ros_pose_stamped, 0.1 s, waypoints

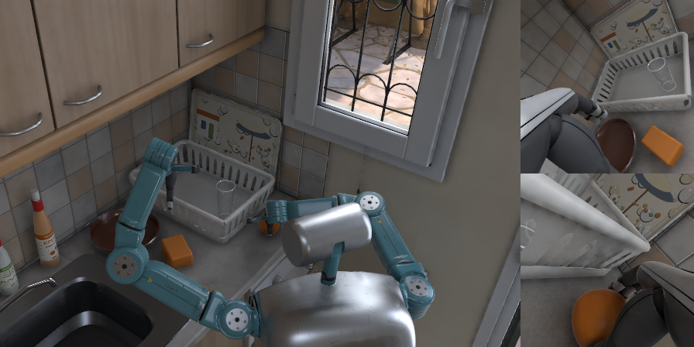R 631 32 927, 20 -4 -98, 96 -21 21, 68, tips 15 5 124, 21 89 126, 4 88 125. L 442 378 1240, 0 0 -100, -100 0 0, 96, tips 15 12 123, 21 -106 124, 4 -106 125. Camera -846 409 2208, 80 -18 -57, -19 -98 4
right_pose: {position: {x: 0.6308, y: 0.0324, z: 0.9274}, orientation: {x: 0.775, y: 0.623, z: 0.066, w: 0.081}}
right_gripper: {position: 0.0681}
right_thumb: {thumb_x: 0.0154, thumb_y: 0.0051, thumb_z: 0.1245}
right_index: {index_x: 0.0210, index_y: 0.0886, index_z: 0.1256}
right_middle: {middle_x: 0.0042, middle_y: 0.0878, middle_z: 0.1253}
left_pose: {position: {x: 0.4419, y: 0.3779, z: 1.2402}, orientation: {x: 0.708, y: -0.707, z: 0.000, w: 0.000}}
left_gripper: {position: 0.0960}
left_thumb: {thumb_x: 0.0151, thumb_y: 0.0120, thumb_z: 0.1231}
left_index: {index_x: 0.0212, index_y: -0.1057, index_z: 0.1242}
left_middle: {middle_x: 0.0041, middle_y: -0.1062, middle_z: 0.1253}

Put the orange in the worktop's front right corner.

right_pose: {position: {x: 0.6309, y: 0.0324, z: 0.9275}, orientation: {x: 0.775, y: 0.623, z: 0.066, w: 0.081}}
right_gripper: {position: 0.0624}
right_thumb: {thumb_x: 0.0154, thumb_y: 0.0010, thumb_z: 0.1246}
right_index: {index_x: 0.0210, index_y: 0.0814, index_z: 0.1259}
right_middle: {middle_x: 0.0042, middle_y: 0.0797, middle_z: 0.1253}
